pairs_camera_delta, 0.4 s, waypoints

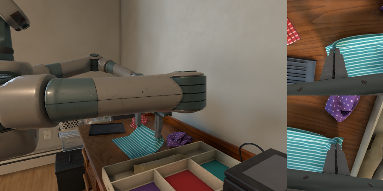R 70 196 816, -4 97 23, 53 21 -82, 2. L -33 165 980, 1 99 14, 52 11 -84, 2. Base. Camera 423, 2 -98 -18

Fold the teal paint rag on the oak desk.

R: position x=-7 y=-2 z=-5 grip=-2 | L: position x=-8 y=-2 z=-5 rotation rx=+0.1 ry=+0.0 rz=-0.1 grip=+2 | base forward=+0 left=+0 turn_left=+0.0
